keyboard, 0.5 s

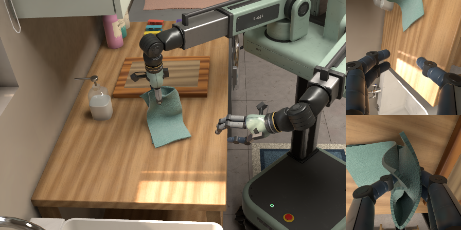R -137 941 1276, -3 98 18, -17 -18 97, 4, tips 0 -15 146, 12 5 146, -12 8 147. L 82 904 1016, -81 49 34, 54 84 7, 45, tips 0 31 146, 12 -30 147, -12 -30 147. Camera 1051, -6 62 78, 100 9 0

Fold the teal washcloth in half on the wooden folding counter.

R> a1 r1 w3 k1 e1 x4 L> r1 w1
